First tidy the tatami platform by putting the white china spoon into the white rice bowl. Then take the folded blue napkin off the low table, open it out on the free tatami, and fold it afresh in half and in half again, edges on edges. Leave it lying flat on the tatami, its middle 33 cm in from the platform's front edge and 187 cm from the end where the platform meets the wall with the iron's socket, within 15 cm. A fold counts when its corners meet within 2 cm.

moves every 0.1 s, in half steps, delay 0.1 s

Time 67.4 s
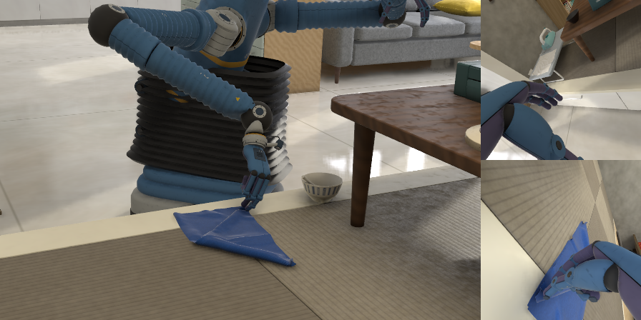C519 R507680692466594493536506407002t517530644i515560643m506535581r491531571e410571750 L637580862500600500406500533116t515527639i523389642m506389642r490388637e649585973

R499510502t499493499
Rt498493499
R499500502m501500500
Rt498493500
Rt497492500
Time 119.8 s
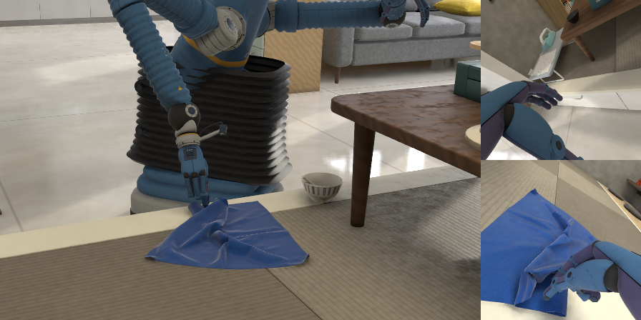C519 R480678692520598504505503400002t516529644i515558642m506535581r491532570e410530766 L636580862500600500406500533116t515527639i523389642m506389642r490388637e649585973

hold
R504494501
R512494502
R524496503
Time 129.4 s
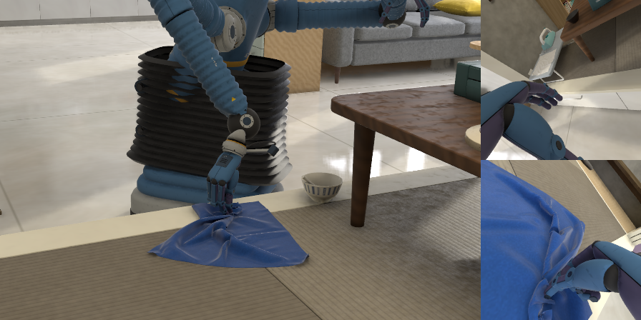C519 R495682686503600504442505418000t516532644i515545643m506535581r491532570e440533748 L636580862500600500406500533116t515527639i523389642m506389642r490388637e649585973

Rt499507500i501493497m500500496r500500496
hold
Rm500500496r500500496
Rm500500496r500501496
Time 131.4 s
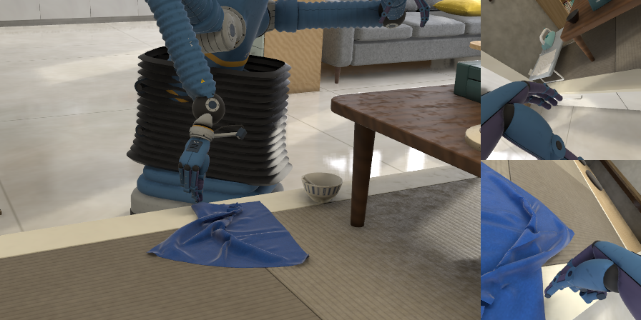C519 R476673685501600503462503408000t516533644i515545643m506537576r491534562e434518759 L636580862500600500406500533116t515527639i523389642m506389642r490388637e649585973

Ri500497498m500499498
Rt499504499r500500501
R498496501
hold
R502496501t499502500i501497499m500499499
R508498500500504500500t499496500i500503500m500499500r500499502
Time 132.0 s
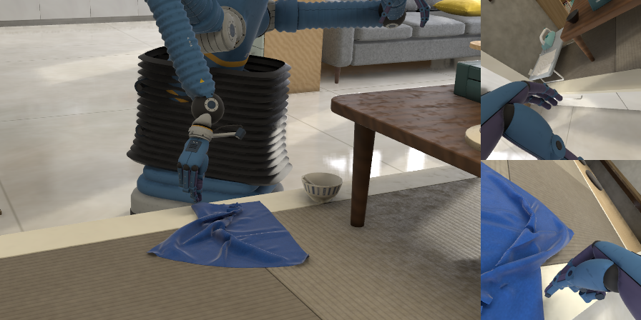C519 R475673685501600503462503408000t516534644i515546642m506537576r491534563e434518760 L636580862500600500406500533116t515527639i523389642m506389642r490388637e649585973

R515500500500510500500t499489500i500513500m500498503r500498505
R528504498498518499500t499486500i500517500m500498505r500498506
R540506498498524499500m500500503r500499505e524532470
R545508497500526500500m500500502
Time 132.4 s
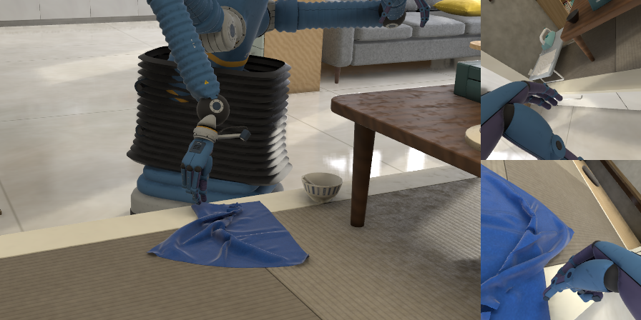C519 R479673685502600503455503411004t517527644i515557642m506534580r491532568e435520758 L636580862500600500406500533116t515527639i523389642m506389642r490388637e649585973

R545506497500526500500
R545506497500528500500
R540506498500526500500
R530504499500518500500
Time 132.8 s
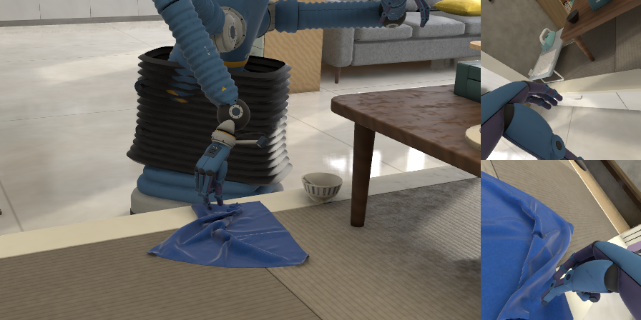C519 R488676684502600502439503421012t516522644i515563643m506534581r491531571e439527752 L636580862500600500406500533116t515527639i523389642m506389642r490388637e649585973

R517500499500510500500m500501501
R508496500t499497499
hold
hold
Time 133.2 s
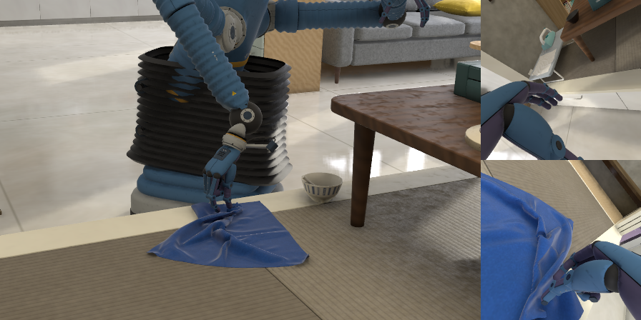C519 R493677684502600502432503427012t516522644i515564643m506534581r491531571e441530749 L636580862500600500406500533116t515527639i523389642m506389642r490388637e649585973

R498498501
R498502501
R498508501501500498500
R499514504
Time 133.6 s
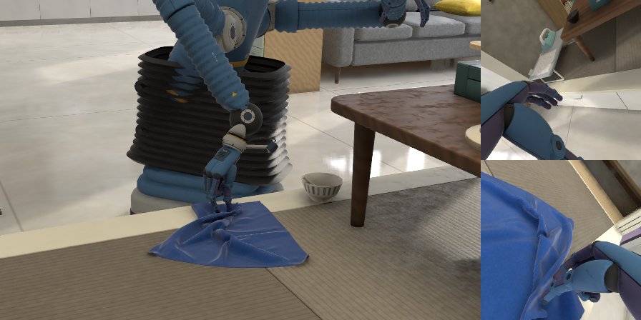C519 R493678684502600503432503427011t517523644i515564643m506534581r491531571e441531749 L636580862500600500406500533116t515527639i523389642m506389642r490388637e649585973

R499516504502500499500
R499516504502500499500
R498510501t499497499i500499500
R499504502m500500499
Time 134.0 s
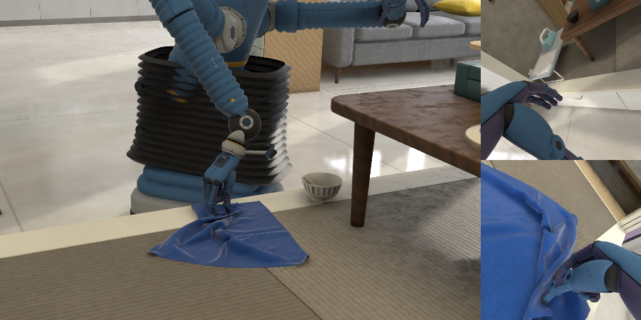C519 R493682684503600504432505427011t517523644i515563642m506534581r491531571e441534748 L636580862500600500406500533116t515527639i523389642m506389642r490388637e649585973

Rt498497499
Rt498497500
R499502502501500498500t497497500i499499500
Rt497497500
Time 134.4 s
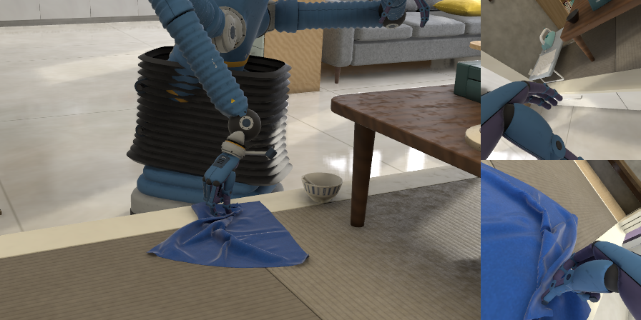C519 R493682684503600504432505427011t516522644i515562642m506534580r491531571e441534747 L636580862500600500406500533116t515527639i523389642m506389642r490388637e649585973

Rt498497500
R499500504t499503500i500497500
Rt499505500i500495500
hold
Rt499505500i500495500
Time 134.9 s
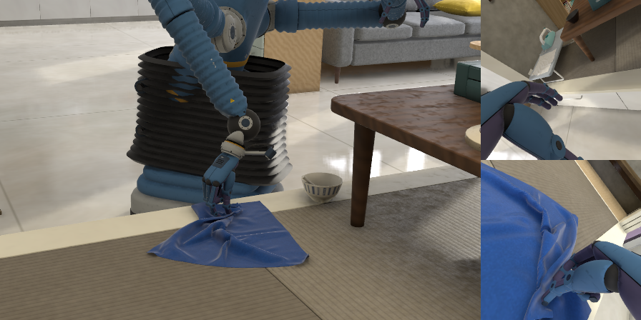C519 R493682684504600504432506427009t515523644i515560642m506534580r491531571e440534747 L636580862500600500406500533116t515527639i523389642m506389642r490388637e649585973

Rt500505500i500495500
Ri500495500
Rt500505500i500495500
Rt499505500i500495500
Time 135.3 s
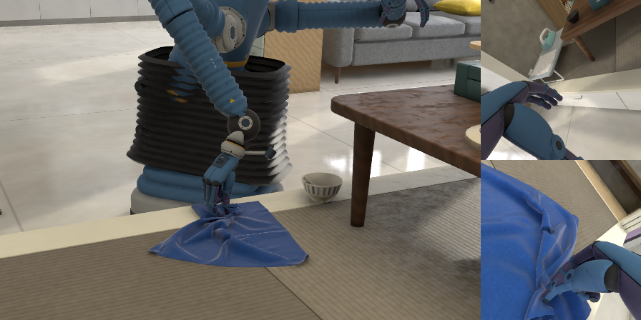C519 R493682684504600504432506427004t516525644i515555642m506534580r491531571e440534747 L636580862500600500406500533116t515527639i523389642m506389642r490388637e649585973

Ri500495500
Rt499505500i500495500
Ri500495500
Ri500495500
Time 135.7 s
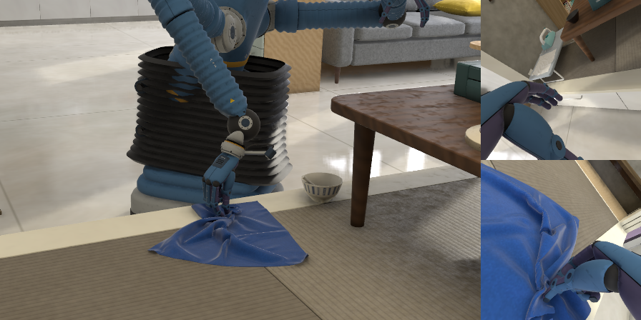C519 R493682684504600504432506427000t515527644i515549642m506535580r491531571e440534747 L636580862500600500406500533116t515527639i523389642m506389642r490388637e649585973

Rt499505500i500494500
Ri500495500
hold
Rt500503500i501496498
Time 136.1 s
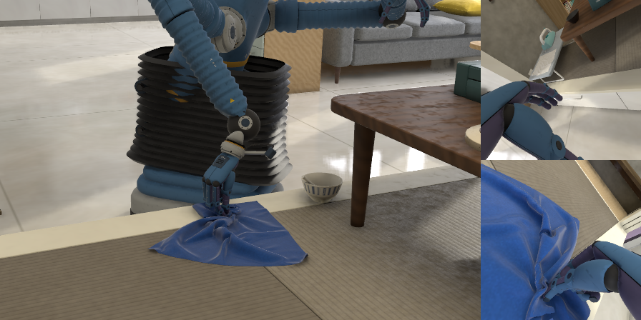C519 R493682684504600504432506427000t515527644i515544643m506535580r491531571e440534747 L636580862500600500406500533116t515527639i523389642m506389642r490388637e649585973

Rt500508500i502492496m501500497r500501497
Rm501500496r500500496
Rr500500496
Rm500500496r500501496
Rm500500496r500501496
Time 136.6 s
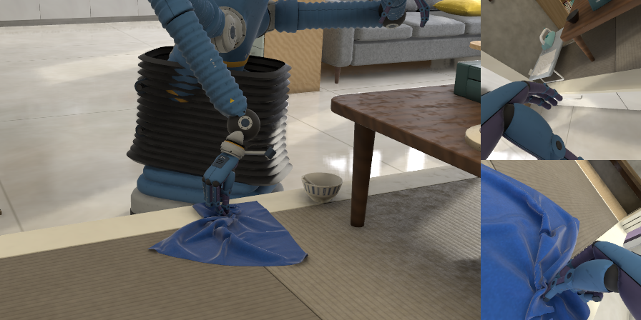C519 R493682684504600504432506427000t516527644i516543643m506535578r491532566e440534747 L636580862500600500406500533116t515527639i523389642m506389642r490388637e649585973

Rr500501497
Rm500500496r500501497
Rr500501497
Rr500501497
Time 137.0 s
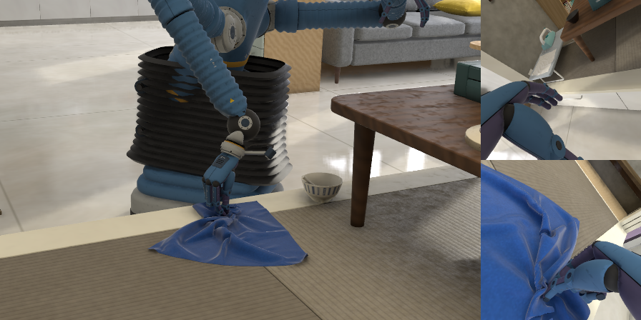C519 R493682684504600504432506427000t516527644i516543643m506535577r491533562e440534747 L636580862500600500406500533116t515527639i523389642m506389642r490388637e649585973

Rm501500496r500501498
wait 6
R499494502
R496488501
R487476500m500500496
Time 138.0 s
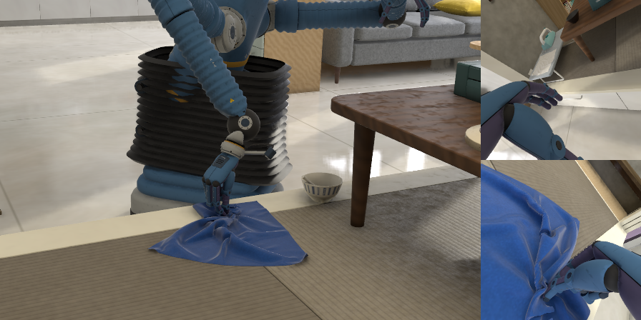C519 R493682684504600504432506427000t516527644i516543643m506535576r491535559e440534748 L636580862500600500406500533116t515527639i523389642m506389642r490388637e649585973

R477464501
R468462503
R465468504m501500496
R472476504
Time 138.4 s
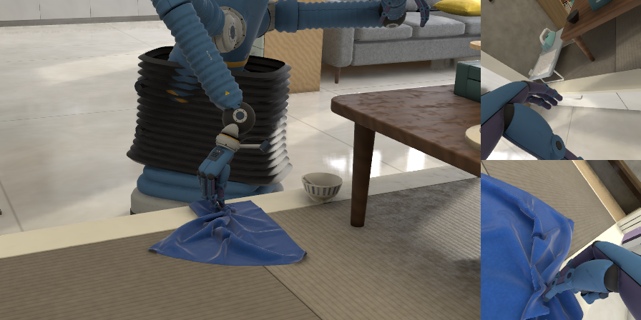C519 R488677684504600504432506427000t516528644i516543643m506535575r491535559e439528751 L636580862500600500406500533116t515527639i523389642m506389642r490388637e649585973

R482484503
hold
hold
hold
